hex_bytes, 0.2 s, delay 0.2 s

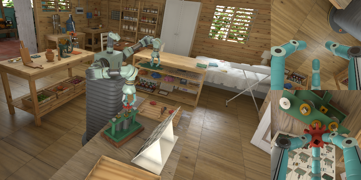R 13 639 1105, 1 100 0, 64 0 77, 24, tips 0 -18 146, 19 12 146, -16 10 146. L 258 581 1871, 0 100 0, -73 0 -68, 46, tips 0 31 146, 27 -15 147, -27 -15 147. Base. Camera 910, 5 43 90, 99 -10 0

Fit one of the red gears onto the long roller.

81480086C7FD7FE743F01800800800800800800800800800800800800800800800AD4800800800800800800800800800800800800
